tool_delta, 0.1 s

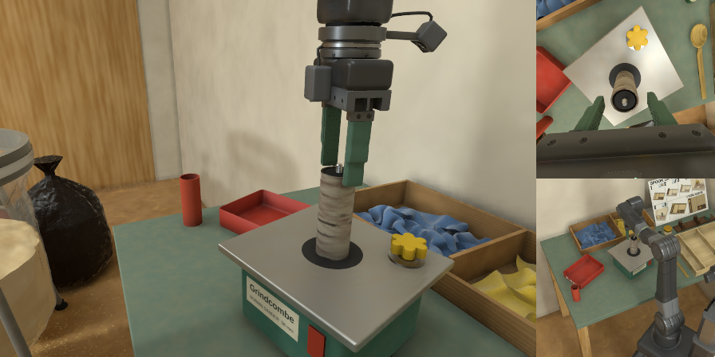R 88 131 396, 0 100 0, 19 0 -98, 65. Camera 377, 0 35 94, 100 -1 0

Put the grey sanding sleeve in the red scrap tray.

R500500520500500500500
